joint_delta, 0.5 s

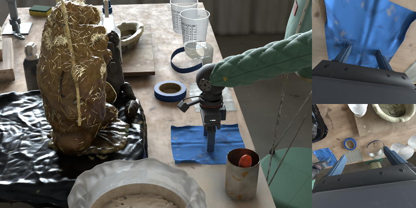R joints 114 20 -87 95 113 -98 77, 703 81 352, 0 0 -100, 0 -100 0, 110. L joints -16 115 -4 124 99 -59 34, 554 525 13, 0 0 -100, -1 -100 0, 72. Torso joints 519. Camera 760 1794 911, -3 -86 -52, -100 5 -1

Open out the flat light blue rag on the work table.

L524496500472531476462491
